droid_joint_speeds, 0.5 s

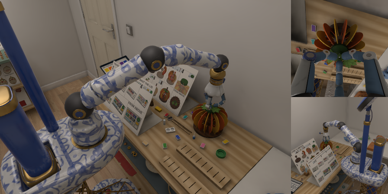R joints 23 58 8 55 -8 68 91, 641 -208 157, 0 0 -100, -29 -96 0, 14, tips 0 -15 132, 14 7 132, -13 7 132. Torso joints 590. Base. Camera -58 -645 821, 45 66 -60, 80 -60 -6

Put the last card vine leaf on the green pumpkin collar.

[0.00, 0.01, 0.00, 0.01, 0.00, -0.02, 0.00, 1.00, 0.000, 0.000, 0.000, 0.000, 0.000, 0.000, 0.000, 0.000, 0.000, 0.000, 0.000, 0.000, 0.000]
